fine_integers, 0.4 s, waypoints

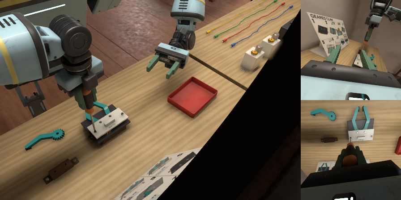R 387 12 204, 0 0 -100, -25 97 -1, 29. L 395 261 197, 42 -91 0, -91 -42 -1, 60. Base. Camera 838 -115 688, -53 42 -74, 60 80 2
38692,1240,20399,-3936,31140,-76,2880,39539,26107,19698,15230,-9786,15235,6028,0,0,0

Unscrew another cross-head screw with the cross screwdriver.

38521,1158,20103,-16372,26775,-18,0,39563,26101,19721,15229,-9786,15235,6029,-5,-1,0
